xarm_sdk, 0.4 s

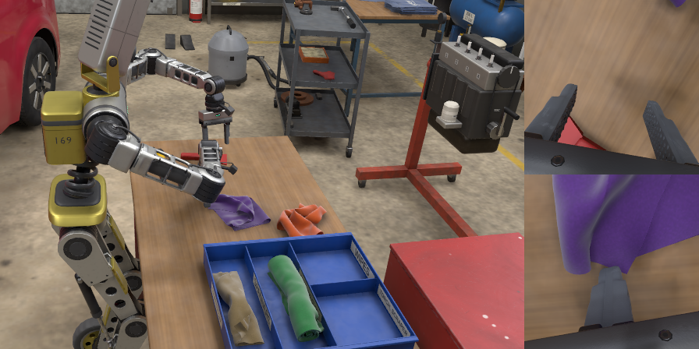R 368 39 14, 0 0 -100, 14 -99 0, 0. L 429 238 145, 5 -17 -98, -97 -26 -1, 70. Base. Camera 67 -1705 1130, 24 84 -49, 97 -23 7
right.set_servo_cartesian([368.3, 38.8, 13.6, -179.8, -0.3, 8.2])
right.set_gripper_position(0)
left.set_servo_cartesian([429.5, 237.9, 144.6, -179.7, -10.3, -75.3])
left.set_gripper_position(537)
base.move(0.0, 0.0, 0.0)

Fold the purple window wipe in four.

right.set_servo_cartesian([368.7, 37.2, 20.6, -180.2, 0.0, 8.4])
right.set_gripper_position(108)
left.set_servo_cartesian([429.6, 237.7, 144.4, -179.7, -10.3, -75.3])
base.move(-0.2, 0.0, 0.0)
